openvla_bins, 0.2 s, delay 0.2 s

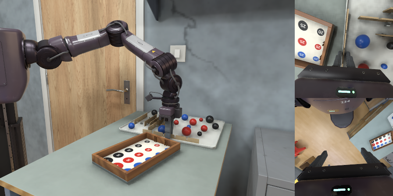R -491 -248 506, -1 98 21, 90 -8 43, 110. L 86 146 812, -1 98 21, 44 -18 88, 14. Base. Camera 336, 1 -98 -21

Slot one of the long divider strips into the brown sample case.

128 128 128 128 128 128 255 128 128 128 128 128 128 1 128 128 128
